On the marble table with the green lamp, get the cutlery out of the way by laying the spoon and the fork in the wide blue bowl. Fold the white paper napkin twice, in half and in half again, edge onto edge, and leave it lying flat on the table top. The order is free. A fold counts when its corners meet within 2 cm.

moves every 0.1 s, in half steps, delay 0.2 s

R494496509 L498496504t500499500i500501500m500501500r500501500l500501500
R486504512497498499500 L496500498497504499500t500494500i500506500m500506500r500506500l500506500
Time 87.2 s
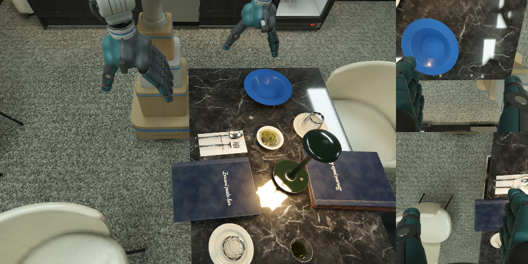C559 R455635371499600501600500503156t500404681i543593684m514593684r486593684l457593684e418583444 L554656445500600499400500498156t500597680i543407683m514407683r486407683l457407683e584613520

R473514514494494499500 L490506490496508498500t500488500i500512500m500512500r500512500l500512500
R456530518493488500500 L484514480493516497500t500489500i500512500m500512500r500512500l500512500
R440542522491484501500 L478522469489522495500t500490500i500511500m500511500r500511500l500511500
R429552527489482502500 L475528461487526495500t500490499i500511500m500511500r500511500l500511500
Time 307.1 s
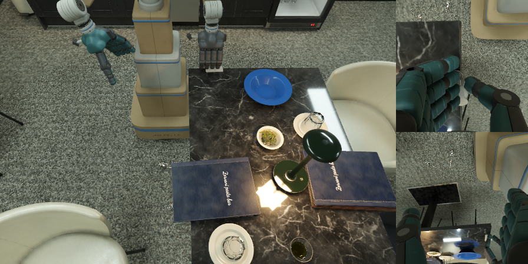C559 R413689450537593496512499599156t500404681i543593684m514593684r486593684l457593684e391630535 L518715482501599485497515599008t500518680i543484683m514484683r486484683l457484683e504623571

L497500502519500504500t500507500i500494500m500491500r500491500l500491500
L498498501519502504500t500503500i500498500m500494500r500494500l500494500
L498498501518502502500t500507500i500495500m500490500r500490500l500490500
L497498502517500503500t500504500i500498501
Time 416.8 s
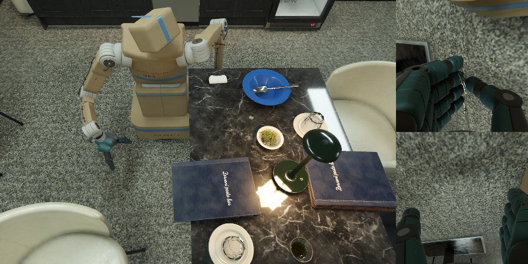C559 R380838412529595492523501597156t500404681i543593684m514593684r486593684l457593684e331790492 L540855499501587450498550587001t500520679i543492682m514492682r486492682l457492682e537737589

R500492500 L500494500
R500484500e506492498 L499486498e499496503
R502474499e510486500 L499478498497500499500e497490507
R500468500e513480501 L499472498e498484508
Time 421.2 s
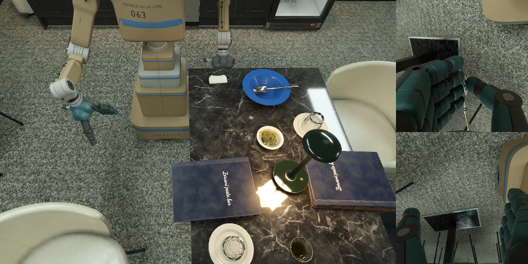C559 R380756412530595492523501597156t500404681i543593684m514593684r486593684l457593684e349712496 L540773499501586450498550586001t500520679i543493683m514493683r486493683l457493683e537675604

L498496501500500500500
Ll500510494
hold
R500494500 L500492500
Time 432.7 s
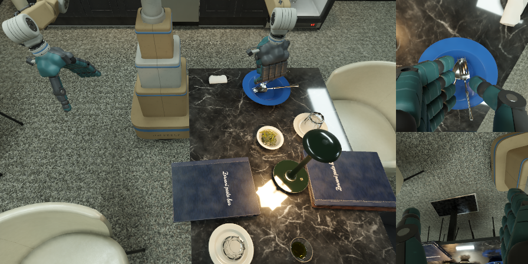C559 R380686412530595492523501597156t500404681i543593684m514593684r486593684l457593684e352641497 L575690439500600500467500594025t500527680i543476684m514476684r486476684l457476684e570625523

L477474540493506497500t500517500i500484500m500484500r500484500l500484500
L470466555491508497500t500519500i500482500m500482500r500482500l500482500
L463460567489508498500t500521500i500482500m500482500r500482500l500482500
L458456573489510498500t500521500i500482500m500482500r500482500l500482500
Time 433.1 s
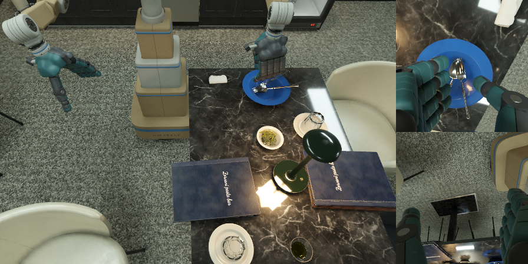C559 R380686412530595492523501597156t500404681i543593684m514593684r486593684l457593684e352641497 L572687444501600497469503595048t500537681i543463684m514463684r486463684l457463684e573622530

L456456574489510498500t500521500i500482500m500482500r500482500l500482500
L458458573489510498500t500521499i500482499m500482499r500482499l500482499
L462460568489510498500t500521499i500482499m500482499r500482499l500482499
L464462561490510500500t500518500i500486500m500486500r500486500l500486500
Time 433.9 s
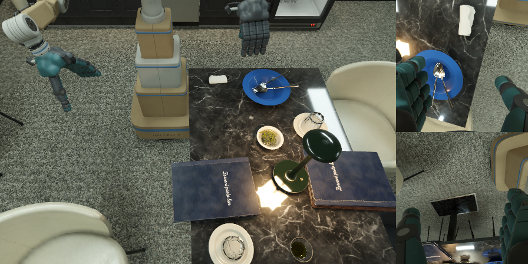C559 R380686412530595492523501597156t500404681i543593684m514593684r486593684l457593684e352641497 L557672472504598480483521596134t500581681i543420684m514420684r486420684l457420684e590582556

Lt500505499i500495499m500495499r500495499l500495499
Lt500504499
hold
hold
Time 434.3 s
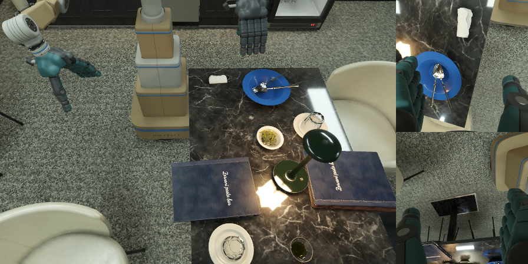C559 R380686412530595492523501597156t500404681i543593684m514593684r486593684l457593684e352641497 L555671473503598479483521596156t500593681i543408684m514408684r486408684l457408684e590578556

hold
L501494504
hold
hold
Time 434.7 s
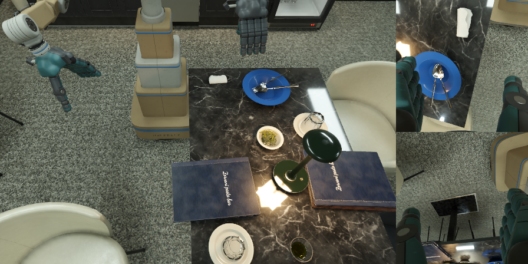C559 R380686412530595492523501597156t500404681i543593684m514593684r486593684l457593684e352641497 L556671473503598479483521596156t500597680i543407683m514407683r486407683l457407683e590578556

hold
hold
hold
hold
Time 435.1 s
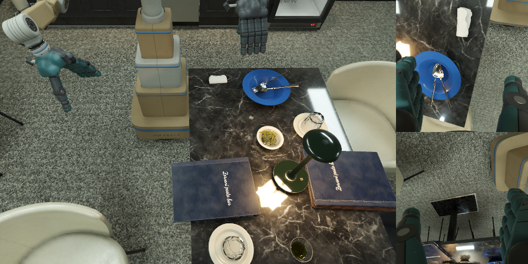C559 R380686412530595492523501597156t500404681i543593684m514593684r486593684l457593684e352641497 L556671474503598479483521596156t500597680i543407683m514407683r486407683l457407683e591576555

hold
hold
hold
hold
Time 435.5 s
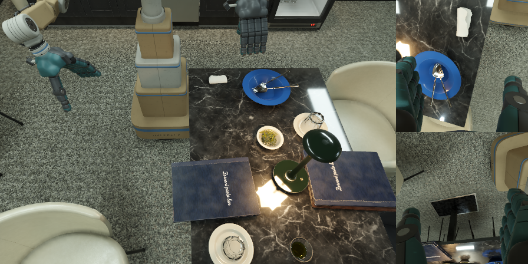C559 R380686412530595492523501597156t500404681i543593684m514593684r486593684l457593684e352641497 L556671474503598479483521596156t500597680i543407683m514407683r486407683l457407683e591576555

done
